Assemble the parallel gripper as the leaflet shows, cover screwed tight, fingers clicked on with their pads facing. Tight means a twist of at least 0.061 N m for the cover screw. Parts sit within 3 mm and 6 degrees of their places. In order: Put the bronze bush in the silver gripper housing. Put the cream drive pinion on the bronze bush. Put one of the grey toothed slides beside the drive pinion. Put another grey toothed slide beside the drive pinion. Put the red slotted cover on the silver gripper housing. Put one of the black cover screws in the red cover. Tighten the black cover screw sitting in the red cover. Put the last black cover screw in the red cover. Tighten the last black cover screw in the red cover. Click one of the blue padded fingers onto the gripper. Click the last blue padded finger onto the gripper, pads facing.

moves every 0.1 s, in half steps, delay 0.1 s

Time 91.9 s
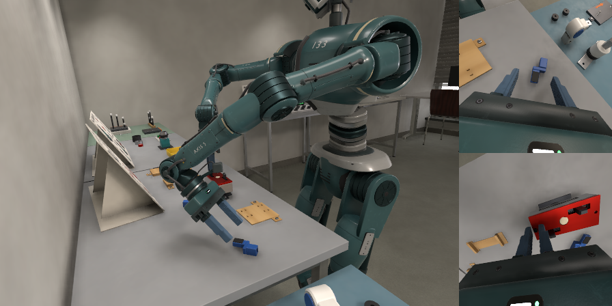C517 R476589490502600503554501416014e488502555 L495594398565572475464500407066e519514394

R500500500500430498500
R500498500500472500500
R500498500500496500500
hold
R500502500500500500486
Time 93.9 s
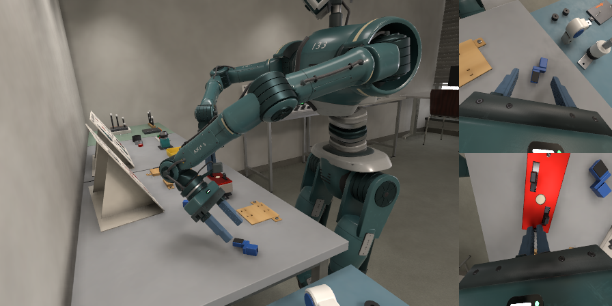C517 R476589490501600503419503442007e488505556 L495595398565572475464500407066e519514393

R500500502500620502500
R500500502500620502500
R500500502502620502500e502506502
R500500502504620502500
R500500502502618504500
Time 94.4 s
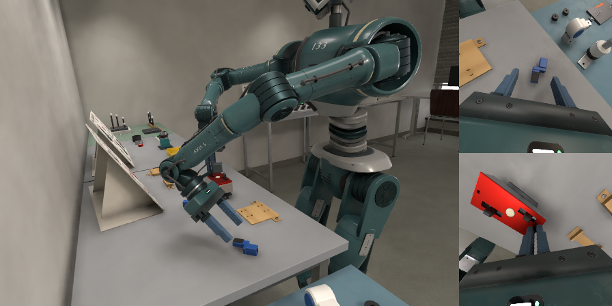C517 R476589490502600502411501545007e489507557 L495594398565572475464500407066e519514393

R500500502502618504500
R500500502502620502500e500506498
R500500500502620502500
R500500500502620504500
R500500500502618504500
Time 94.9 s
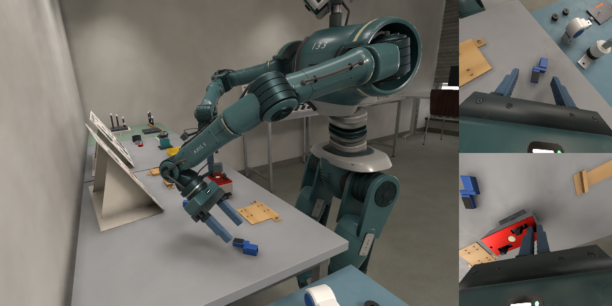C517 R476589490502600502497498600007e490510558 L495594398565572475464500407066e519514393

R500500500502618502500
R500500502502620502500e502506502
R500500502502620502500
R500500500502620502500
R500500500502610502500
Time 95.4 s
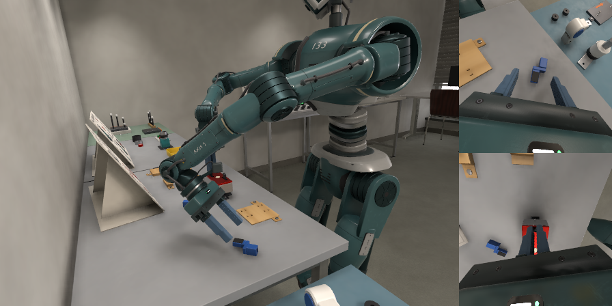C517 R476589490502600503587497550007e490513559 L495594398565572475464500407066e519514393

R500500500502570502500
R500500500500528502500
hold
hold
R500500500500500500510
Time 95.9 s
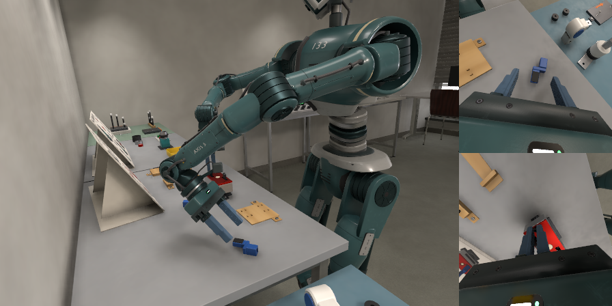C517 R476589490501600503600498509007e491514559 L495594398565572475464500407066e519514393

R500500500500500500507
hold
hold
R500500500500492500500
R500500500500452498500
